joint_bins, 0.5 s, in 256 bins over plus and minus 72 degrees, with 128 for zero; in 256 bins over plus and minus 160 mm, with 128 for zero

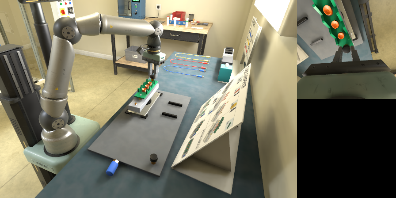R joints -64 15 -18 84 5 81 -25, 364 373 127, 0 0 -100, -94 34 0, 26. Torso joints 319. Camera 662 -438 529, -31 78 -54, 92 38 2

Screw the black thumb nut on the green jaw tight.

116 129 112 128 132 128 230 32 128
